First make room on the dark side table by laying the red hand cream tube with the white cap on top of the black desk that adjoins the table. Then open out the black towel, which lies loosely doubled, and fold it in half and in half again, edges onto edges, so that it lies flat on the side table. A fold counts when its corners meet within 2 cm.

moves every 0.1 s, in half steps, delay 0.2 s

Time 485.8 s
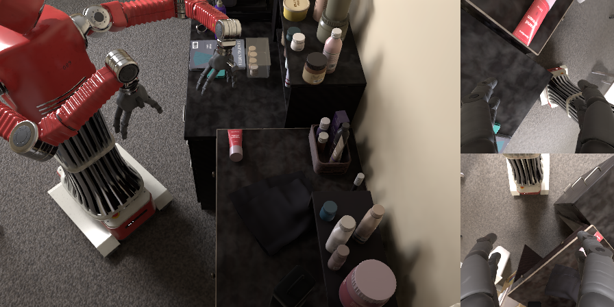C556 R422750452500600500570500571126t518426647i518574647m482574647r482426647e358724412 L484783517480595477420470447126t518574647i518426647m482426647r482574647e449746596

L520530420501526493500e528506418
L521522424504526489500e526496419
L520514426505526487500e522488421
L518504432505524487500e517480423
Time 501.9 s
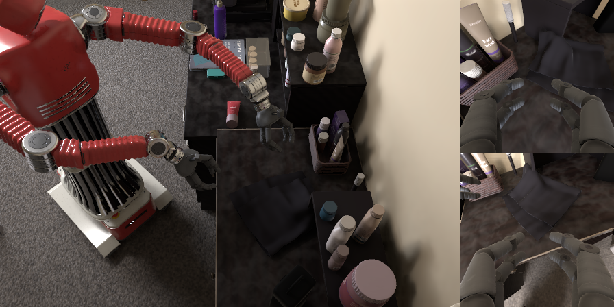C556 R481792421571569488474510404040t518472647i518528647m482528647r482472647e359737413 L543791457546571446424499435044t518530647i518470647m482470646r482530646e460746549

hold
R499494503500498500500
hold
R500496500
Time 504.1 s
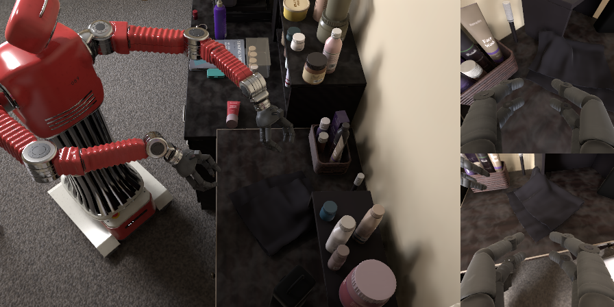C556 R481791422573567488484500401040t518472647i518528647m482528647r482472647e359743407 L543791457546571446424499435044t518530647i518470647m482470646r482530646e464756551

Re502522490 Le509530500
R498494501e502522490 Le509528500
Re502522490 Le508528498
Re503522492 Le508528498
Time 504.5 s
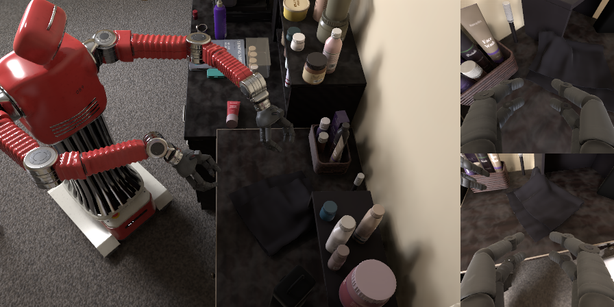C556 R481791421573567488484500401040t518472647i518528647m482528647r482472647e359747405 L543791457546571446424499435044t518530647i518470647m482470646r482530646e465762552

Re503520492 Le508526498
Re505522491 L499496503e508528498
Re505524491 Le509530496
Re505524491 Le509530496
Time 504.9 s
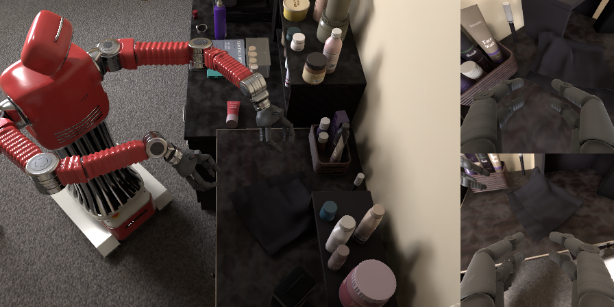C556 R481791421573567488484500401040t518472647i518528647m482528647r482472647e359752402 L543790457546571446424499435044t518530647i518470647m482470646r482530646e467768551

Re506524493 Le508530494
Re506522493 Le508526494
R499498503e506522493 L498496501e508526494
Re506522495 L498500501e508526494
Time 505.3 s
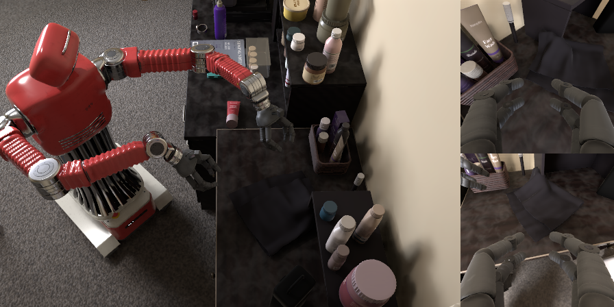C556 R481791421573567488484500401040t518472647i518528647m482528647r482472647e360757401 L543791457546571446424499435044t518530647i518470647m482470646r482530646e469775550

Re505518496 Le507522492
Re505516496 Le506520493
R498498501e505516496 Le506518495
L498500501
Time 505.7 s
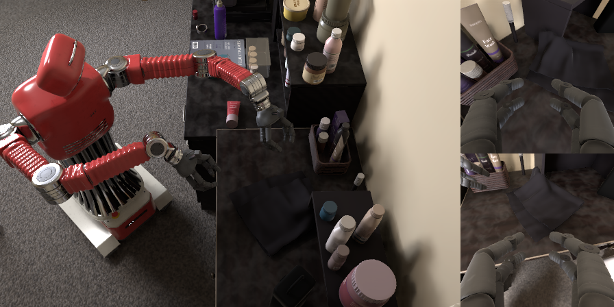C556 R481791422573567488484500401040t518472647i518528647m482528647r482472647e361762399 L543791457546571446424499435044t518530647i518470647m482470646r482530646e471780549

Re504512498 Le505514496
hold
R498502501e504512498 L498500501e504512494
hold
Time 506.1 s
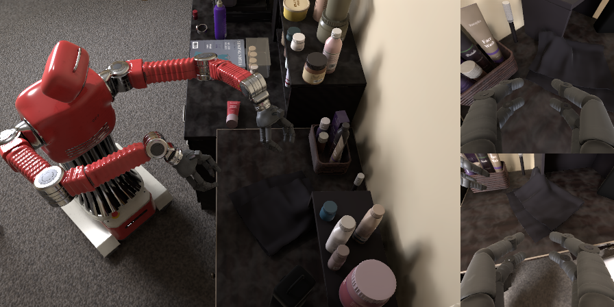C556 R481791421573567488484500401040t518472647i518528647m482528647r482472647e362764399 L543790457546571446424499435044t518530647i518470647m482470646r482530646e472783548

hold
hold
hold
hold
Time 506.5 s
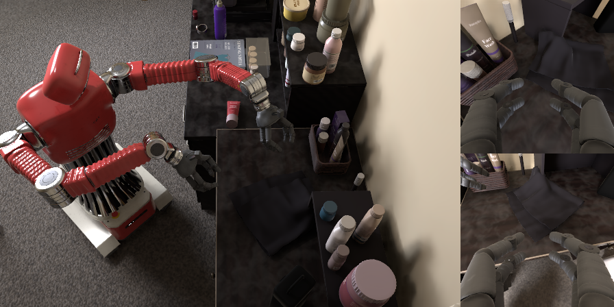C556 R481792421573567488484500401040t518472647i518528647m482528647r482472647e362765398 L543791457546571446424499435044t518530647i518470647m482470646r482530646e472785548

R521514497499500498500 L513516490496504497500
R542526496499500494500 L523528478492508493500
R552534493498500492500 L528538471489510492500
R549530492498500492500 L528536471489510492500
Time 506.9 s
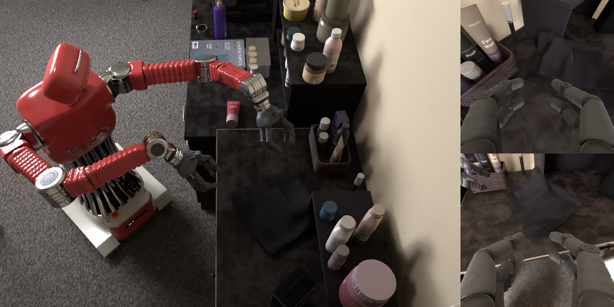C556 R482792421574566488484500401040t518472647i518528647m482528647r482472647e363766399 L544792456546570445424499436044t518530647i518470647m482470646r482530646e472786547

R548528495498500492500 L529534473489510492500
R549530497498500492500 L529534473489510492500
R550532494499500494500 L527536472489510492500
R548530493497500495500 L523534474492508493500
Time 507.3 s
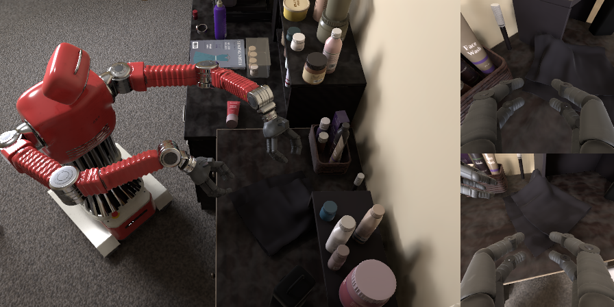C556 R494800419577562488484500401040t518472647i518528647m482528647r482472647e370773405 L551800449545563436419499442044t518530647i518470647m482470646r482530646e473791544

R534528497497502495500 L517530479495506494500
R520522500 L509524487
R513518498 L506520488
R511520499 L504518489
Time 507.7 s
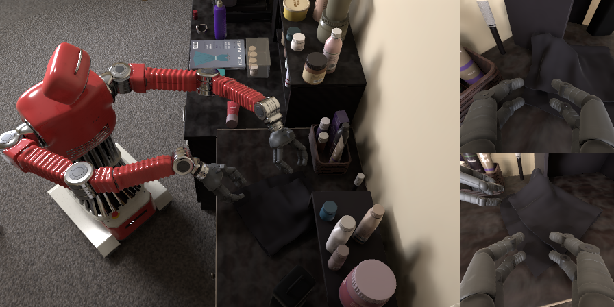C556 R504807418579559487484500401040t518472647i518528647m482528647r482472647e376779413 L556808443544557430415500447044t518530647i518470647m482470646r482530646e473796539

L501512493
R500500500 L499502498
hold
hold
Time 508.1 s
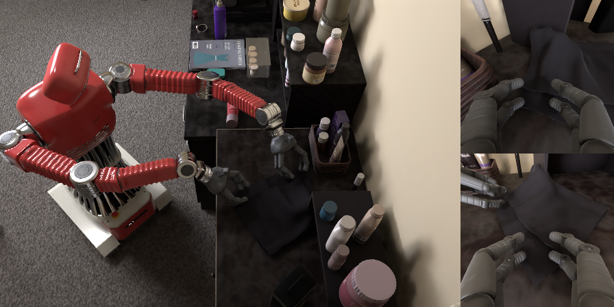C556 R507812418580559487483500401040t518472647i518528647m482528647r482472647e378782415 L557813441544556430415500447044t518530647i518470647m482470646r482530646e473798536

L500502500
R498498501 L500506500
L500508500
L500508500
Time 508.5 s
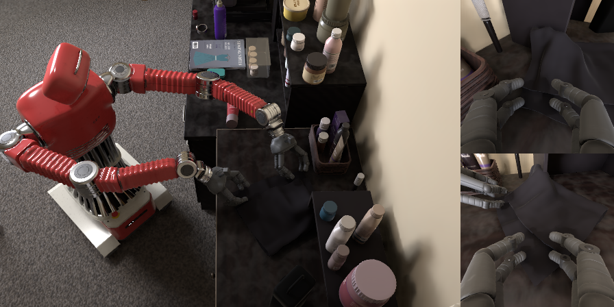C556 R507811418580559486483500401040t518472647i518528647m482528647r482472647e378782415 L557813441544556430415501447044t518530647i518470647m482470646r482530646e473798536

L500504500
hold
hold
L499500503
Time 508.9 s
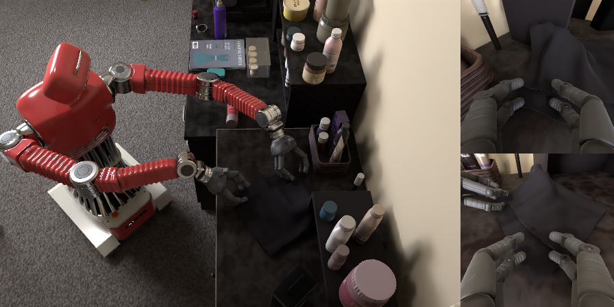C556 R507812418580559486483500401040t518472647i518528647m482528647r482472647e378782415 L558815440544556430415500447044t518530647i518470647m482470646r482530646e472799536

L497504504r500501501
hold
hold
hold
Lt500499500i500501500m500501500r500499500
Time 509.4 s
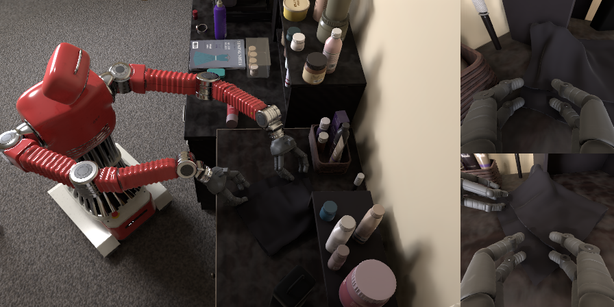C556 R507811418580559486483500401040t518472647i518528647m482528647r482472647e378782415 L557816441544556430415500447044t518530647i518470647m482470646r482530647e472799537

L500502500t500495499i500507499m500506499r500493499
L500504500t500499500i500502500m500501500r500498500
Lt500497499i500504499m500503499r500495499
Lt500494499i500508498m500509499r500490498
Lt500497500i500501500m500502500r500498500
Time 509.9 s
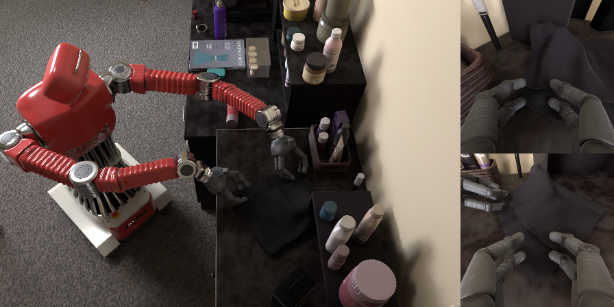C556 R506812418580559486483500401040t518472647i518528647m482528647r482472647e378782415 L557816440544556430415500447038t518528646i518474646m482472646r482528646e472799536

Lt500497499i500506499m500505499r500494499
Lt500502501i500497501m500498501r500502501
Lt500500501i500500501m500499501r500500501
Li500500501m500500501
Lt500494498i500509498m500508498r500492498
Lt500499500i500501500m500499500r500500501
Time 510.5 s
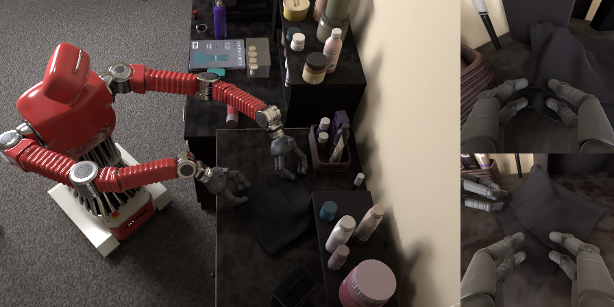C556 R506812418580559486483500401040t518472647i518528647m482528647r482472647e378782415 L557816440544556430415500447032t518525646i518477646m482476646r482524646e472799536

Lt500495499i500506499m500506499r500493499
Lt500501501i500498501m500498501r500501501
Li500501500m500500501r500499500
Lt500495498i500509497m500508498r500491497
Lt500500501i500500501m500499501r500500501
Lt500497501i500499501m500502501r500498501
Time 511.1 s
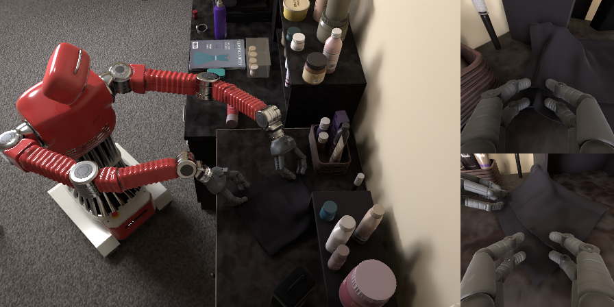C556 R506811418580559486483500401040t518472647i518528647m482528647r482472647e378782415 L557816440544556430415500447024t518521646i518481646m482480646r482521646e472799536

Lt500497499i500503499m500504499r500496499
Lt500499500i500498501m500499501r500502501
Lt500498500i500500501m500501501r500498501
Lt500499500i500502500m500502500r500498500
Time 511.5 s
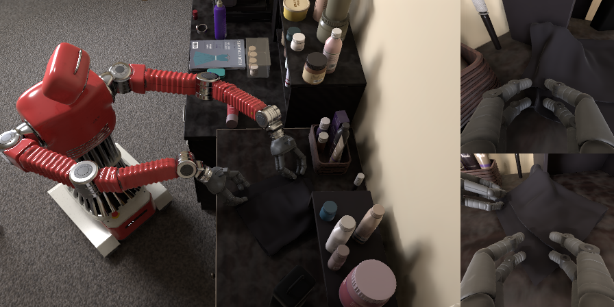C556 R506811418580559486483500401040t518472647i518528647m482528647r482472647e378782415 L557816441544556430415500447016t518517646i518485645m482484645r482517645e472799536

Lt500491497i500512495m500512496r500488496
Lt500499500i500501500m500501500r500500501
Lt500499500i500502500m500502500r500497500
Lt500496499i500507498m500508498r500492498
Lt500500502i500498502m500498502r500501502
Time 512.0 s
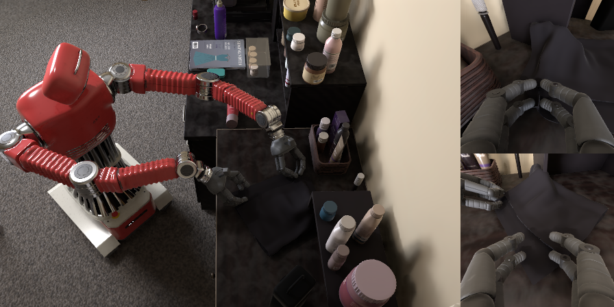C556 R507812418580559486483500401040t518472647i518528647m482528647r482472647e378782415 L557816440544556430415500447007t518513645i518490644m482488645r482513645e472799536

Lt500501501i500499501m500499501r500501501
Lt500498500i500503500m500505499r500494499
Lt500500501i500499501m500499501r500501501
Lm500499501
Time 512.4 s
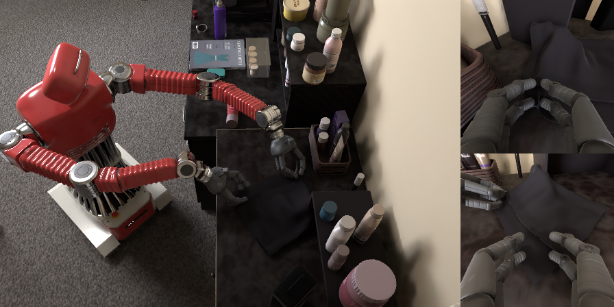C556 R506811418580559486483500401040t518472647i518528647m482528647r482472647e378782415 L557816441544556430415500447008t518513646i518489646m482489646r482512645e472799536

Lt500501501i500498501
Lt500495498i500506498m500506498r500494498
Lt500498500i500501501m500500501r500501501
Lt500495500i500503501m500503501r500497501
Lt500497501i500502501m500504501
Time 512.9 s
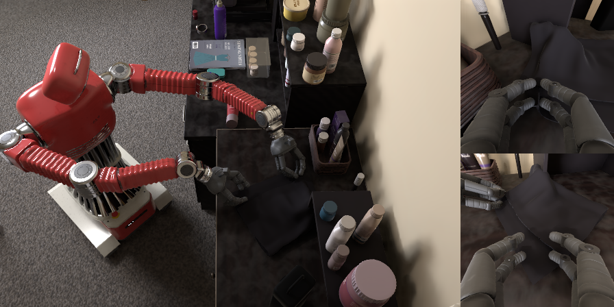C556 R506811418580559486483500401040t518472647i518528647m482528647r482472647e378782415 L557816441544556430415500447005t518511647i518491646m482489646r482511646e472799536

Lt500495500i500505500m500505500r500496500
Lt500495500i500506500m500506500r500494500
Lt500494499i500506499m500507499
L500504500t500493499i500506499m500502499r500498499
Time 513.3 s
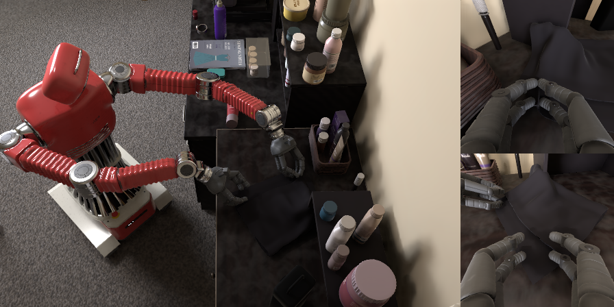C556 R506811418580559486483500401040t518472647i518528647m482528647r482472647e378782415 L557816441544556430415500447000t518507647i518493647m482490648r482511647e472799537

Lt500488494i500517491m500517491r500484492
Lt500480489i500530482m500530483r500471484
Lt500474483i500539473m500538475r500462476
hold
hold
hold
hold
hold
hold
hold
hold
Lr500464477
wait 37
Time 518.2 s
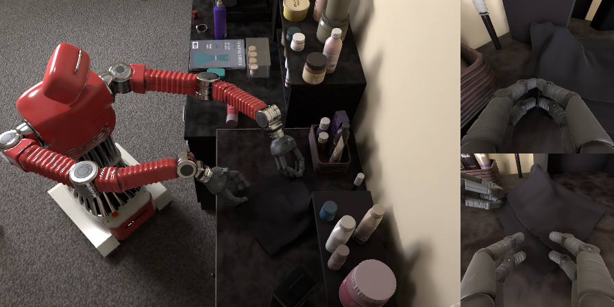C556 R506811418580559486483500401040t518472647i518528647m482528647r482472647e378782415 L557816441544556430415500447000t518503647i518494648m482492647r482509647e472799536

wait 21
R499508503
R500520504
R499518503
R498508501
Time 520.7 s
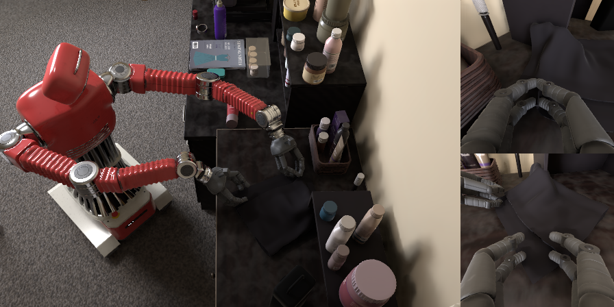C556 R506813418580559486483500401040t518472647i518528647m482528647r482472647e378782415 L557816441544556430415500447000t518503647i518494648m482492647r482509647e472799536

R498504501
R500504500
hold
hold
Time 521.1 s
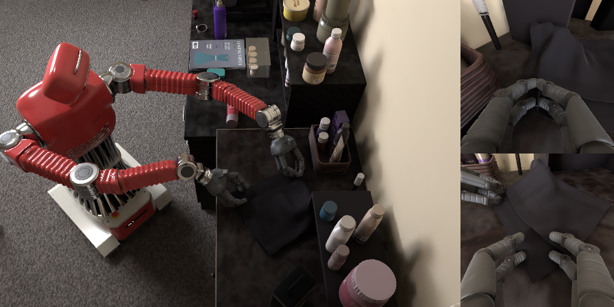C556 R506815418580558486483500401040t518472647i518528647m482528647r482472647e378784414 L557816441544556430415500447000t518503647i518494648m482492647r482509647e472799536

hold
Rt500502500i500498500m500498500r500502500
Rt500503499i500495499m500496499r500505499
R503502501t500511497i500484496m500484496r500516496
R504502500t500503500i500498500m500497500r500503500
Rt500503501i500498501m500497501r500503501
R502502499t500500501i500499500m500498500r500502500
